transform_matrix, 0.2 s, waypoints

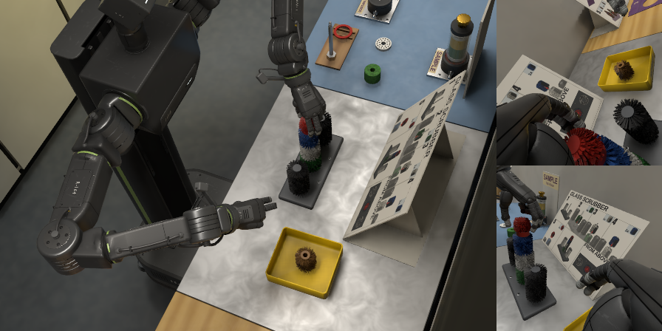R 435 -224 231, -27 42 -86, 84 55 1, 74, tips 12 -4 105, 20 82 106, 5 83 106, -8 34 55, -18 33 50. L 462 42 219, -2 1 -100, -79 61 2, 50, tips 13 -8 105, 20 -70 106, 6 -70 105, -8 -34 56, -18 -33 50. Base. Camera 889 -799 1555, -32 43 -84, 90 42 -13
right matrix: -0.476 0.836 -0.271 0.435 0.721 0.548 0.424 -0.224 0.503 0.006 -0.864 0.231; gripper: 0.074; thumb: 0.012 -0.004 0.105; index: 0.020 0.082 0.106; middle: 0.005 0.083 0.106; ring: -0.008 0.034 0.055; little: -0.018 0.033 0.050
left matrix: -0.608 -0.794 -0.020 0.462 -0.794 0.608 0.010 0.042 0.004 0.022 -1.000 0.219; gripper: 0.050; thumb: 0.013 -0.008 0.105; index: 0.020 -0.070 0.106; middle: 0.006 -0.070 0.105; ring: -0.008 -0.034 0.056; little: -0.018 -0.033 0.050
base: 0.000 0.000 0.000

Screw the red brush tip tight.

right matrix: -0.479 0.836 -0.269 0.436 0.721 0.549 0.423 -0.224 0.501 0.008 -0.865 0.231; index: 0.020 0.082 0.105; ring: -0.009 0.035 0.054
left matrix: -0.078 -0.997 -0.004 0.464 -0.997 0.078 -0.001 0.042 0.001 0.004 -1.000 0.220; thumb: 0.012 -0.008 0.105; little: -0.017 -0.033 0.049
